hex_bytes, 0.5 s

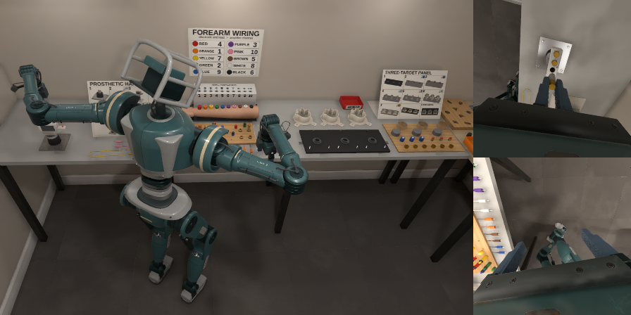R 194 1098 1106, 0 100 0, 30 0 -96, 110. L -882 1097 1376, 0 100 0, -7 0 100, 12. Base. Camera 2120, 4 71 71, 100 -6 0

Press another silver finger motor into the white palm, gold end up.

8008008008008008000007CD80C93A800800800FFF800800800
